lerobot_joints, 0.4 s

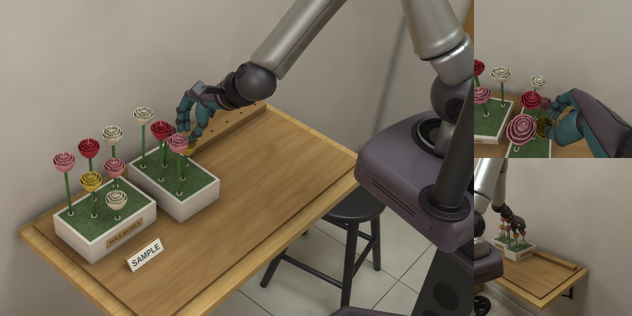R joints -31 37 25 113 -103 38 148, 437 358 976, 9 26 -96, 99 -10 7, 20, tips 15 29 124, 24 64 125, 6 65 125, -10 40 66, -22 39 60. Torso joints 757. Base. Camera -476 985 1848, 58 -49 -65, -59 -80 7
{"j1.pos": -30.6, "j2.pos": 37.2, "j3.pos": 24.7, "j4.pos": 113.2, "j5.pos": -103.3, "j6.pos": 37.7, "j7.pos": 148.4, "grip.pos": 21, "thumb_x.pos": 14.5, "thumb_y.pos": 29.3, "thumb_z.pos": 124.4, "index_x.pos": 23.7, "index_y.pos": 64.4, "index_z.pos": 125.3, "middle_x.pos": 5.9, "middle_y.pos": 64.7, "middle_z.pos": 125.5, "ring_x.pos": -9.6, "ring_y.pos": 39.8, "ring_z.pos": 65.8, "little_x.pos": -21.6, "little_y.pos": 39.2, "little_z.pos": 60.0, "t1.pos": 757.1, "forward.pos": 0.0, "left.pos": 0.0, "turn_left.pos": 0.0}

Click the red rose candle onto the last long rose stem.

{"j1.pos": -30.8, "j2.pos": 38.1, "j3.pos": 24.5, "j4.pos": 112.4, "j5.pos": -103.4, "j6.pos": 37.9, "j7.pos": 148.4, "grip.pos": 22, "thumb_x.pos": 14.8, "thumb_y.pos": 28.8, "thumb_z.pos": 124.3, "index_x.pos": 23.7, "index_y.pos": 64.5, "index_z.pos": 125.3, "middle_x.pos": 5.9, "middle_y.pos": 64.6, "middle_z.pos": 125.4, "ring_x.pos": -9.6, "ring_y.pos": 39.7, "ring_z.pos": 65.8, "little_x.pos": -21.4, "little_y.pos": 39.2, "little_z.pos": 60.1, "t1.pos": 757.0, "forward.pos": 0.0, "left.pos": 0.0, "turn_left.pos": 0.0}
